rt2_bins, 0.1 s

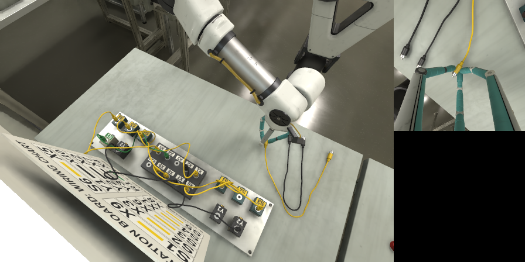R 405 -61 41, -1 0 -100, 28 -96 0, 7, tips 0 -17 199, 4 5 198, -5 4 198. Base. Camera 771 -139 688, -40 -22 -89, -46 89 -2

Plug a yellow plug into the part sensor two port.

0 122 128 126 128 129 117 255 128 128 128 128 128 128 128 128 128 128 128 128
